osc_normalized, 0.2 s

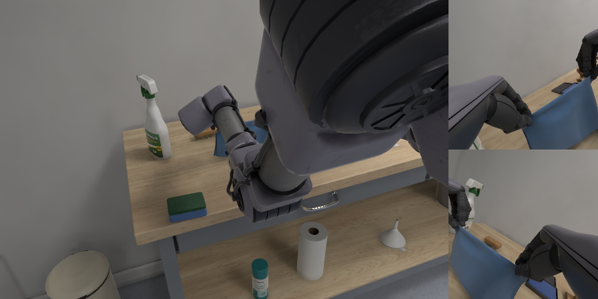R 743 -67 1011, 35 39 -85, 85 25 46, 0, tips 15 39 126, 21 52 126, 5 51 126, -11 47 122, -28 49 110. L 734 131 1011, 39 -35 -85, -87 16 -47, 0, tips 15 -39 125, 21 -52 126, 5 -51 126, -11 -47 122, -28 -49 110. Base. Camera -119 354 1425, 84 -22 -49, -29 -95 -7

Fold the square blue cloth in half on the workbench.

[-0.134, -0.004, -0.057, 0.060, -0.062, 0.028, 1.00, 0.000, 0.000, 0.000, 0.000, 0.000, 0.000, 0.000, 0.000, 0.000, 0.000, 0.000, 0.000, 0.000, 0.000, 0.000, -0.132, -0.002, -0.054, -0.043, -0.071, -0.041, 1.00, 0.000, 0.000, 0.000, 0.000, 0.000, 0.000, 0.000, 0.000, 0.000, 0.000, 0.000, 0.000, 0.000, 0.000, 0.000, 0.000, 0.000, 0.000]
